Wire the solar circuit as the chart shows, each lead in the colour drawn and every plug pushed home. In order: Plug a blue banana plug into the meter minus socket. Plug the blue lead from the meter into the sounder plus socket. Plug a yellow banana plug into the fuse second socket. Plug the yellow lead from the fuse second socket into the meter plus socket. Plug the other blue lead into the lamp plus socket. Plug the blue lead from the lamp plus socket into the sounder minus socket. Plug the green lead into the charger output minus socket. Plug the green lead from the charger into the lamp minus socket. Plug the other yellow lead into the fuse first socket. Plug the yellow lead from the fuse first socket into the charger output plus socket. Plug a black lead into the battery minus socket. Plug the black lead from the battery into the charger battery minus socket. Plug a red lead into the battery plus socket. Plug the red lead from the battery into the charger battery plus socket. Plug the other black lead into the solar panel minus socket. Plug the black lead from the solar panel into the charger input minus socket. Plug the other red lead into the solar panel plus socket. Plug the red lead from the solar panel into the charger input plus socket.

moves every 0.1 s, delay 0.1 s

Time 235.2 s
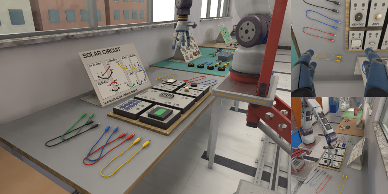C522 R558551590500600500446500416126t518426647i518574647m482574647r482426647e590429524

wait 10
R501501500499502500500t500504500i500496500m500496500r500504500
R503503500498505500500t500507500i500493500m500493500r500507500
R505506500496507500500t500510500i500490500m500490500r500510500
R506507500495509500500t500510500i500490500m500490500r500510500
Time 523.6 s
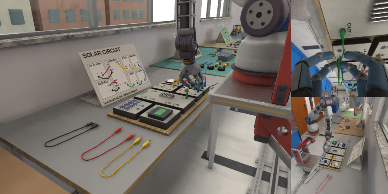C522 R563589509527592529422503563022t518480630i518518628m482510644r482487645e548437488

R501488500
R501488500
R501489500
R500492500
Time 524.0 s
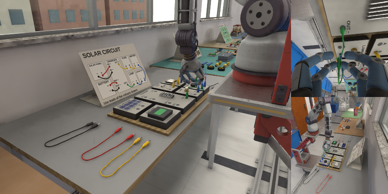C522 R563584509527592529422503563022t518480630i518518628m482510644r482487645e550432485

hold
R500499500
hold
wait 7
R499501500500503500500
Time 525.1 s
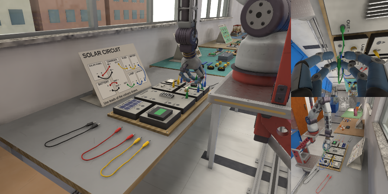C522 R563583509527592529422503563022t518480630i518518628m482510644r482487645e551431485

R499501500500506500500
R499502501500509499500
R500503501500512499500
R500503501500513500500
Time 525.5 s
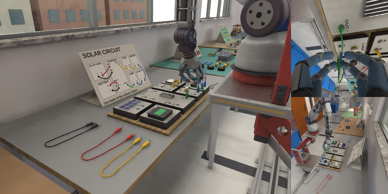C522 R563584509530592526429504570022t518480630i518518628m482510644r482487645e549432485

R500503500501513500500
R500502500501514500500
R499503501500514499500
R500503501500513499500
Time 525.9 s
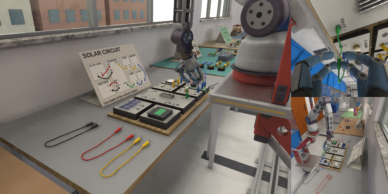C522 R563585509535591521443503582022t518480630i518518628m482510644r482487645e548434486

R500504501500511499500
R501505501500509500500
R500506501500507500500
R500507501500505500500
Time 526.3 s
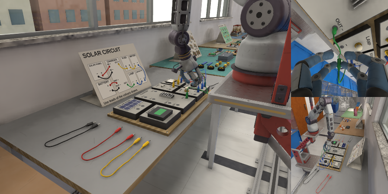C522 R563587510538591515456503590022t518480630i518518628m482510644r482487645e548436488

R500507500500504500500
R500508500
R499509500500502500500
R499509501500502500500
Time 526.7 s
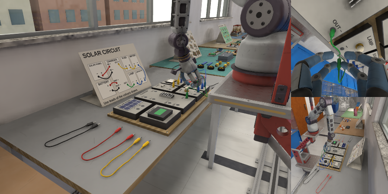C522 R563590509539591513461503592022t518480630i518518628m482510644r482487645e546439490

R500508501
R499506502500501500500
R497504504
R497503504
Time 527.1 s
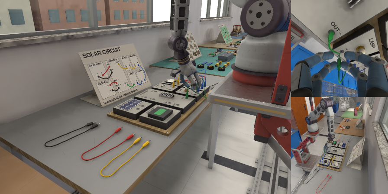C522 R563593510540591512463504593022t518480630i518518628m482510644r482487645e545442492

R498502503
hold
R499500501
hold
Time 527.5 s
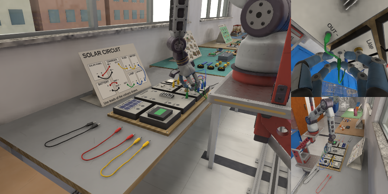C522 R562593511540591512463504593022t518480631i518518628m482510644r482487645e545443492

hold
hold
R501501499500497500500
R501501498500493500500
R501501498500490500500
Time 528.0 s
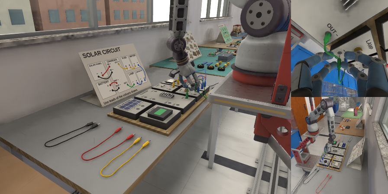C522 R562593511539591513460504592022t518480631i518518628m482510644r482487645e545443492

R501501498500490500500
R501501498500490500500
R501501497500490500500
R501500498500490500500
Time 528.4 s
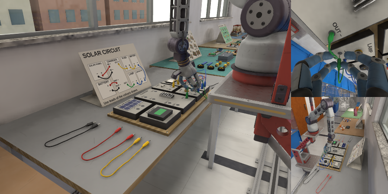C522 R563594510537591519448504585022t518480631i518518628m482510644r482487645e544443491

R501501498500490500500
R501501498500490500500
R501501498500490500500
R501500498500490500500
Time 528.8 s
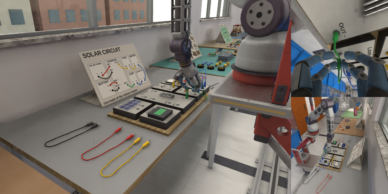C522 R563594510534591524436504577022t518480631i518518628m482510644r482487645e544443491

R501500498500491500500
R500500499500494500500
hold
hold
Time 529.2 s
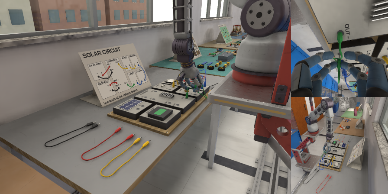C522 R563594509531591527428504570022t518480631i518518628m482510644r482487645e544443491

hold
R500501500
R500502499500500499500
R500503499
R500503499
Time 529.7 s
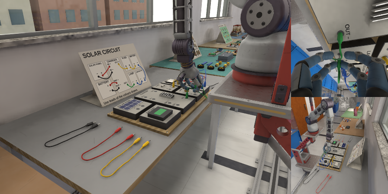C522 R563595509532591527428504570022t518480631i518518628m482510644r482487645e543443491

R500503500
R500503500
hold
R500502500
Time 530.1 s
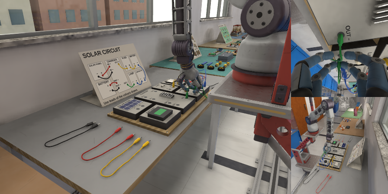C522 R563596509532591527428504570022t518480631i518518628m482510644r482487645e543445492

R500502500
R500503500
R501502500
hold
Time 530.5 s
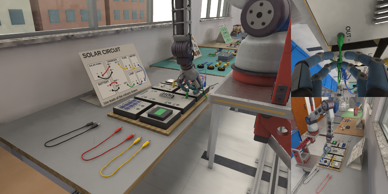C522 R563597509532591527428504570022t518480631i518518628m482510644r482487645e543445492

hold
hold
R500502500
R499503500
R499504500
